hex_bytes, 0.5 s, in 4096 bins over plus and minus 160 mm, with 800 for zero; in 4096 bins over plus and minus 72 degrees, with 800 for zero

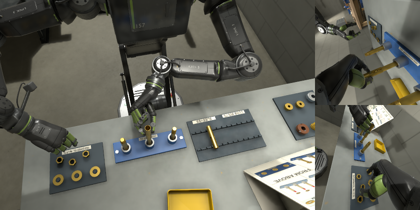R -303 664 213, 0 100 0, 96 0 -29, 34, tips 15 13 124, 15 80 126, 6 43 74, -10 40 66, -21 39 60. L -25 637 241, 29 34 -89, 95 0 31, 5, tips 16 -33 125, 16 -62 125, 7 -45 62, -10 -43 56, -22 -42 51. Base. Camera 786, 1 88 47, 100 -1 0

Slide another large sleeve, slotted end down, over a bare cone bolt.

800800800800800800A66800800800800800800800800800800800800800800800AB680E8EF800800800FFF800800800800800800800800800800800800800800800800800800
